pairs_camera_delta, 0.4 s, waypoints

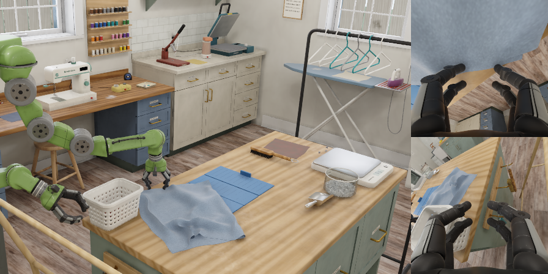R -445 271 1704, 82 54 20, -33 73 -59, 28, tips 19 -22 146, 18 22 147, -18 22 147, -18 -22 147. L -222 217 2188, -1 83 55, -100 -1 -1, 51, tips 19 33 147, 18 -34 146, -18 -34 146, -18 34 147. Camera 1924, 5 -93 -36

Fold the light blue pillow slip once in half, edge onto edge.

R: position x=+1 y=+0 z=+0 grip=+1 thumb thumb_x=+0 thumb_y=+0 thumb_z=+0 index index_x=+0 index_y=+0 index_z=+0 middle middle_x=+0 middle_y=+0 middle_z=+0 ring ring_x=+0 ring_y=+0 ring_z=+0 | L: position x=+1 y=+3 z=+1 rotation rx=+0.1 ry=-0.7 rz=+0.3 grip=+14 thumb thumb_x=+0 thumb_y=+10 thumb_z=+0 index index_x=+0 index_y=-10 index_z=+1 middle middle_x=+0 middle_y=-8 middle_z=+1 ring ring_x=+0 ring_y=+8 ring_z=+0
